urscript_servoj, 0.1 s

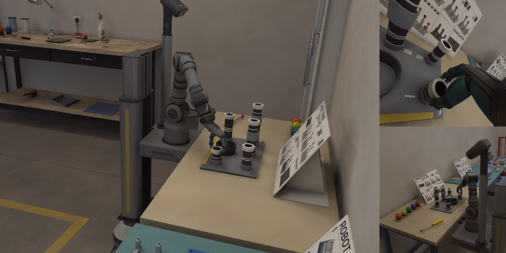R joints 8 2 -51 113 32 36 -48, 338 -330 74, 1 0 -100, 86 -51 0, 46, tips 13 9 105, 18 69 105, 3 68 106. Torso joints 355. Base. Camera 585 -1716 701, -24 90 -36, 96 28 5
servoj([0.1348, 0.0414, -0.8930, 1.9646, 0.5579, 0.6347, -0.8463])
rq_move(108)
set_thumb([0.013, 0.009, 0.105])
set_index([0.018, 0.069, 0.105])
set_middle([0.003, 0.068, 0.106])
set_torso([0.355])
set_base([0.000, 0.000, 0.0000])

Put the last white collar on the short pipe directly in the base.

servoj([0.1292, 0.0264, -0.8929, 1.9528, 0.5239, 0.6474, -0.8141])
rq_move(55)
set_thumb([0.013, 0.001, 0.105])
set_index([0.018, 0.077, 0.105])
set_middle([0.003, 0.078, 0.106])
